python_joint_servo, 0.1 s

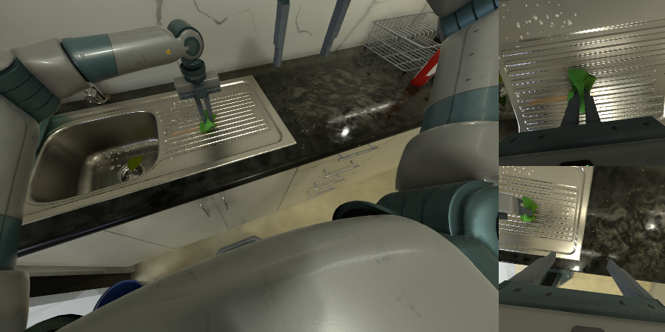R joints 106 53 -72 108 -70 115 -118, 515 -312 246, 0 0 -100, 0 -100 0, 128. L joints 94 9 -95 83 -86 86 -106, 627 -40 15, 0 0 -100, 1 -100 0, 12. Torso joints 631. Camera 120 -25 461, 49 -18 -85, -34 -94 0
right.servo_j([1.845, 0.916, -1.255, 1.888, -1.219, 2.009, -2.064])
right.gripper.move(0.128)
left.servo_j([1.641, 0.162, -1.649, 1.455, -1.497, 1.505, -1.844])
left.gripper.move(0.012)
torso.move(0.631)

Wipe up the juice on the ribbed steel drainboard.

right.servo_j([1.845, 0.916, -1.255, 1.887, -1.219, 2.010, -2.064])
left.servo_j([1.640, 0.227, -1.654, 1.506, -1.503, 1.506, -1.859])
left.gripper.move(0.006)
